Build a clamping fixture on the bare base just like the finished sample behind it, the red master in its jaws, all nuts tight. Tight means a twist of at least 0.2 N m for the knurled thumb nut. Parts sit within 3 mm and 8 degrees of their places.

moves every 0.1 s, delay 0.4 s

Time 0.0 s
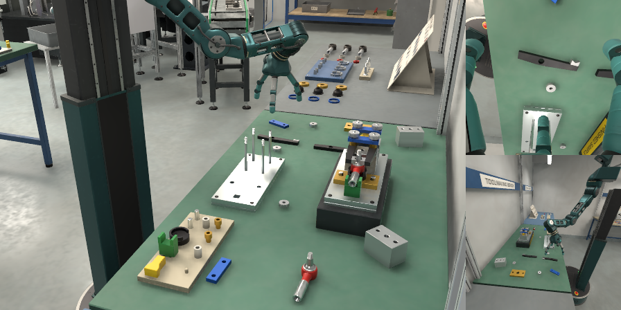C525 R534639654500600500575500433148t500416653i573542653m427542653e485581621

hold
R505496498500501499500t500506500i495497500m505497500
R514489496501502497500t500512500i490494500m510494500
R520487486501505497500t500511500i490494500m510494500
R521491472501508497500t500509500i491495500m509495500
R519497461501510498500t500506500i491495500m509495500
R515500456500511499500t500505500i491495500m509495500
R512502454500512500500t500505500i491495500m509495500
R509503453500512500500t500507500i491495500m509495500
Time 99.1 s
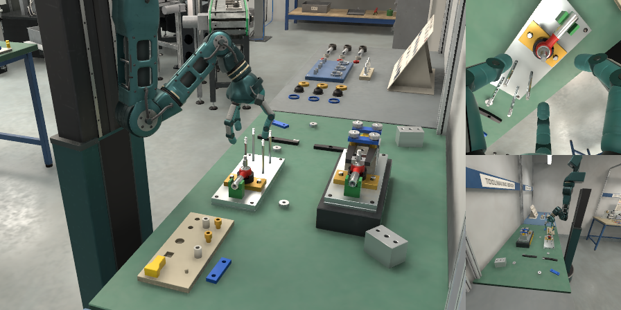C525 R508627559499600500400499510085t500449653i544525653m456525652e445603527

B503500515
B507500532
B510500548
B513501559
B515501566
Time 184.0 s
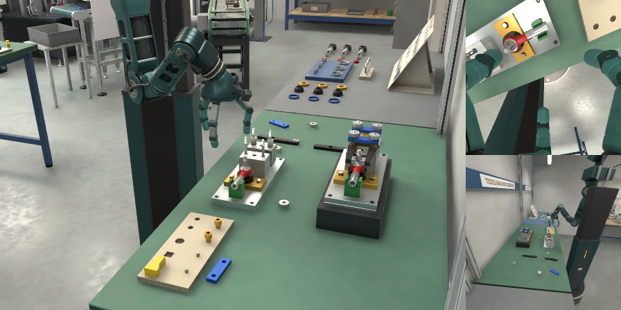C525 R492622544501600501402501482108t500438652i554531652m446531652e440602582

R482500460500519501500
R482500458499519501500
R481500457499518501500
R479499454499518500500
R478499452499518500500
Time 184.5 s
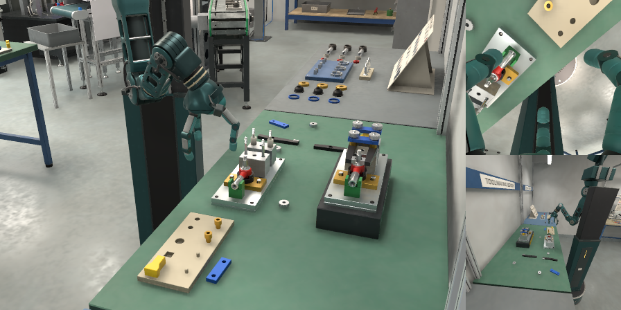C525 R483622523501600501401501517108t500438652i554531652m446531652e441601574

R478500451499518501500
R478500451499517501500
R478500450499516500500
R479502451499514500500
R480512454499512501500
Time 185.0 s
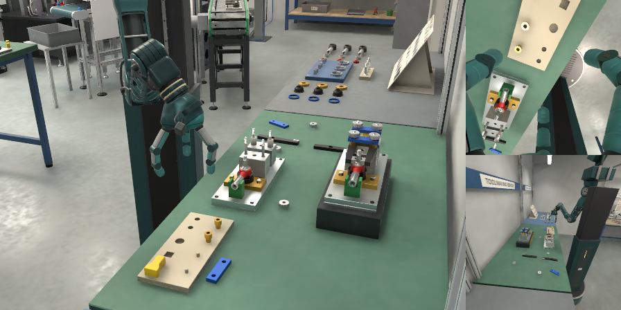C525 R472622498501600501413500550108t500438652i554531652m446531652e440596560

R482524459499511501500
R486537469499508500500
R491546479499505500500
R496552487499503500500
R498553493
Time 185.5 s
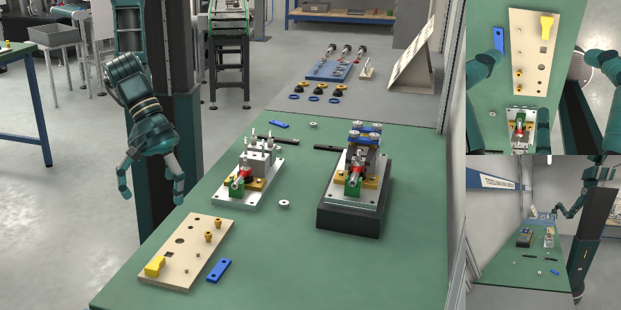C525 R461626472500600501430499572108t500438652i554531652m446531652e439588545

R499546497498500500500
R500536500
R501520501
hold
hold
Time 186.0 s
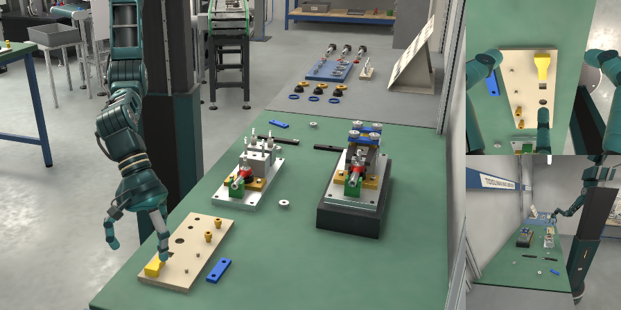C525 R457651462500600501436499577108t500438652i554531652m446531652e438585540

hold
R501507500
R502514499
R502515499
R501513500
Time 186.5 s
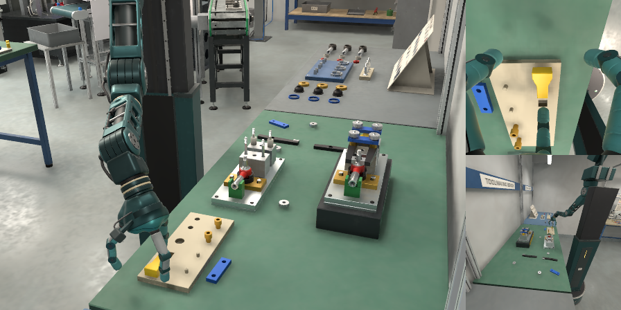C525 R457659462500600500436500577108t500438652i554531652m446531652e438584540

R500508500
hold
hold
hold
Rt500504500i497498500m503498500
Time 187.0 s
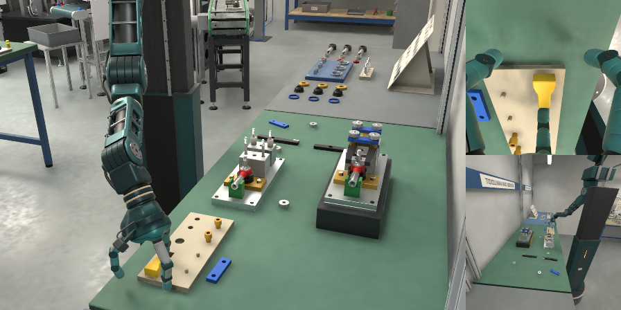C525 R457665462500600500436500577108t500438652i554531652m446531652e439581536

Rt500506500i495497500m505497500
hold
Ri495497500m505497500
Ri495497500m505497500
Rt500501500m505497500
Rt500502500i495497500m500500501
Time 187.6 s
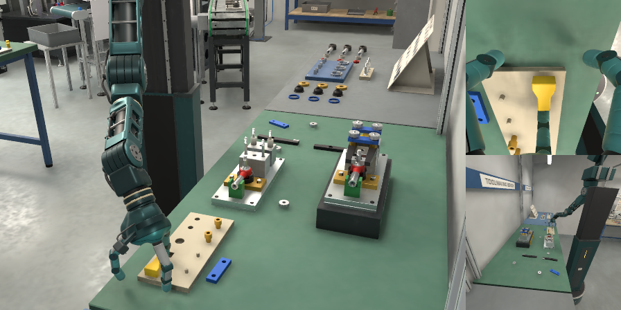C525 R457665462500600500436500577100t500442652i551529652m449529652e439581536

Rt500503500i496497500m499500500
Rt500504500i496497500
Rt500505500i496498500
Rt500505500i496498500
Rt500505500i496498500
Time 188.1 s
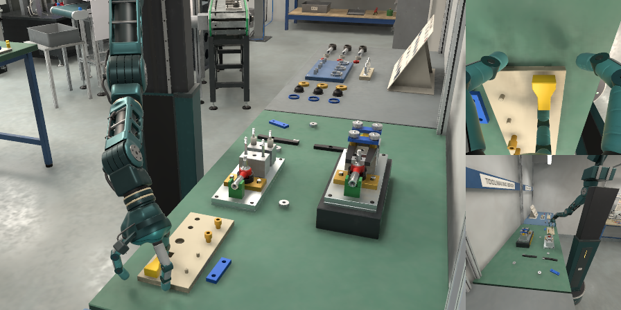C525 R457665462500600500436500577092t500445652i544526652m451528653e439581536

Rt500505500i496498500
Rt500505500i496498500
Rt500505500i496498500
Rt500505500i496498500
Rt500505500i496498500
